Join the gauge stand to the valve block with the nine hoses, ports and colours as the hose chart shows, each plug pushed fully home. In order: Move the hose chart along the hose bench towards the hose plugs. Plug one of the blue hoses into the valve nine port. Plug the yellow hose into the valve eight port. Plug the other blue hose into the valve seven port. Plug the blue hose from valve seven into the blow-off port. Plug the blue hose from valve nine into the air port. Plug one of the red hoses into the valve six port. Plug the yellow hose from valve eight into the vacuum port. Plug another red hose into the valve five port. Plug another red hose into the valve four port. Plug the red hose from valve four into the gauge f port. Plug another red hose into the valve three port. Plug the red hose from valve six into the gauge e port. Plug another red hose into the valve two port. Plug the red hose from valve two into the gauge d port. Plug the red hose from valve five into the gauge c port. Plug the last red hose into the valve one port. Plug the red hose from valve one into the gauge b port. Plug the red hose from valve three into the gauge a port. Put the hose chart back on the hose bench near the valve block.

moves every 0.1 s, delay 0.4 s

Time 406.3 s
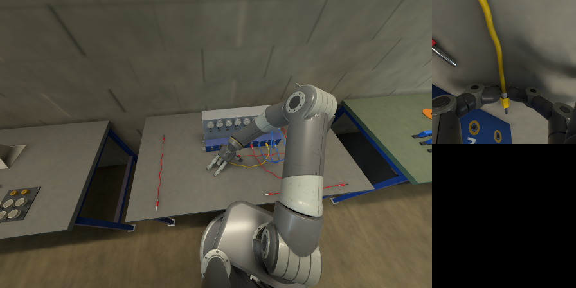C556 R511722368475596512441495420008t500484657i530625657m500515660r470625657e565570329 E524556

Rt500502499i500498502r500498502
R500499499i500497503r500497503
R500495499
R499490500m500495498
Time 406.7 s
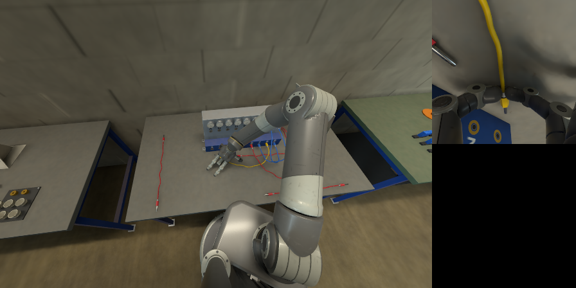C556 R511722368475596512441495420003t500485657i530625657m500511660r470625657e565569329 E524556

R500487500i500498501r500498501
R501487499i500498501r500498502
R500487500t500503499i500498502r500497502
R500489500i500496503r500495504
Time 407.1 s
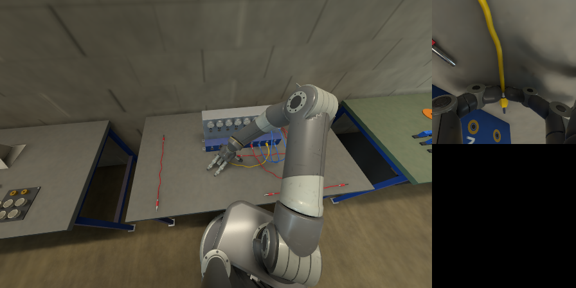C556 R511722368475596512441495419002t500485657i530622659m500511660r470622659e566569328 E524556

R500492500i500495504r500497502
Ri500499501r500497502
hold
hold
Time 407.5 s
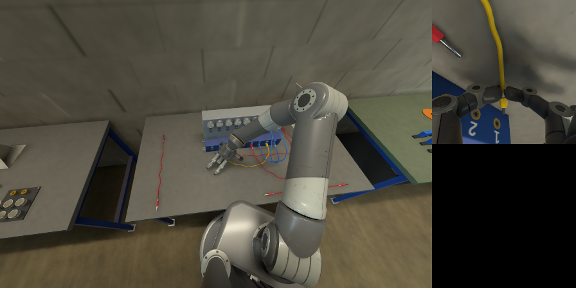C556 R511716368475596512441495419002t500485657i530620661m500510660r470620661e568566326 E524556

R506495499501503500500
R513489499501506500500
R522483498502510500500
R531481497503515500500m500495497
